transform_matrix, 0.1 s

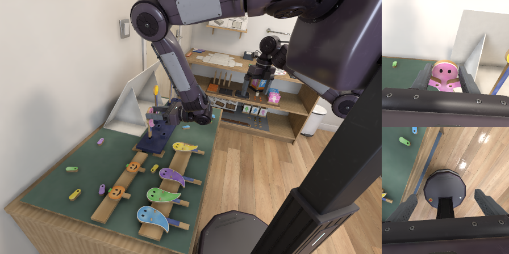R 374 -36 1039, 0 0 -100, 0 -100 0, 110. L 371 439 974, 53 82 -21, 84 -54 0, 50. Base. Camera -296 553 1383, 75 -33 -57, -33 -94 11
right matrix: 1.000 0.000 -0.002 0.374 0.000 -1.000 -0.002 -0.036 -0.002 0.002 -1.000 1.039; gripper: 0.110
left matrix: 0.113 0.839 0.532 0.371 0.175 -0.544 0.821 0.439 0.978 0.001 -0.208 0.974; gripper: 0.050
base: 0.000 0.000 0.000

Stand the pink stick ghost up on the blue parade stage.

right matrix: 1.000 0.000 -0.001 0.374 0.000 -1.000 -0.001 -0.036 -0.001 0.001 -1.000 1.039
left matrix: 0.113 0.839 0.532 0.370 0.175 -0.544 0.821 0.440 0.978 0.001 -0.209 0.972; gripper: 0.040
